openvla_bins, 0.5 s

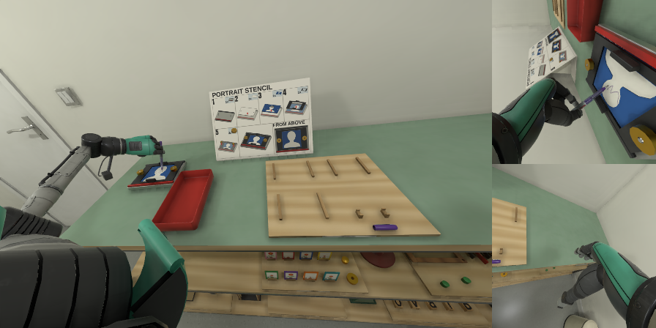R 453 16 149, 14 80 58, 64 -52 56, 96, tips 15 -12 123, 21 106 124, 4 106 125, -13 107 122, -28 104 102. L -375 -52 716, 11 1 99, -99 10 11, 0, tips 18 -36 125, 18 -57 125, 7 -45 63, -10 -43 56, -22 -42 51. Base. Head 41 26. Camera 407, -14 -80 -58

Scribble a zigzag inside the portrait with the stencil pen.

128 128 128 128 128 128 255 128 128 128 128 128 128 128 128 128 128 128 128 128 128 128 132 121 139 128 128 128 1 127 128 128 128 128 128 128 128 128 128 128 128 128 128 128 128 128 128 128 128
